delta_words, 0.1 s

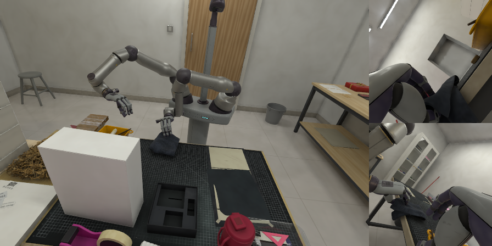R -303 534 984, 46 83 -33, 67 -56 -49, 52, tips 17 17 137, 26 86 138, 5 86 138, -15 86 134. L -61 624 912, 20 51 -83, 21 81 55, 17, tips 17 -33 136, 24 -66 138, 6 -66 137, -13 -62 134. Camera 654, 4 50 86, 100 -7 0

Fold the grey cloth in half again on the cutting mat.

R close 1t500500499i500500500m500500500r500500500 L left 1 up 6 away 1 tipaway 0 open 6t500503501i500495501m500495501r499492500
